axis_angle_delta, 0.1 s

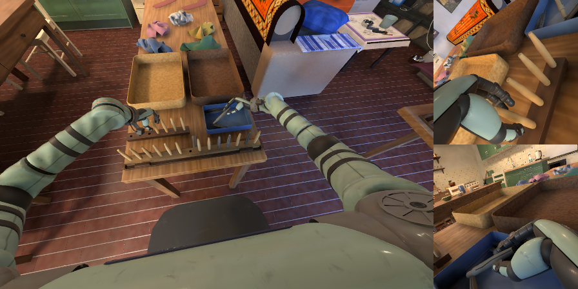R 572 -145 59, -29 84 -47, 95 32 0, 1, tips 12 31 104, 21 48 107, 5 41 102. L 528 183 83, 0 0 -100, -88 48 0, 26, tips 13 -20 105, 21 -58 105, 6 -59 105. Base. Camera 136 -12 594, 45 -10 -89, -16 -99 2

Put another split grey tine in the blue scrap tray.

right position: 0.0 0.0 -0.7; rotation: -0.92 -0.26 -0.29 0.2; gripper: 0.0; thumb: 0.6 1.2 -0.5; index: -0.3 -1.3 -0.5; middle: 0.0 0.0 0.0
left position: 0.0 -0.1 -1.0; rotation: 0.22 -0.95 0.21 0.2; gripper: 2.7; thumb: 0.0 0.1 0.0; index: 0.0 0.1 0.0; middle: 0.0 0.0 0.0
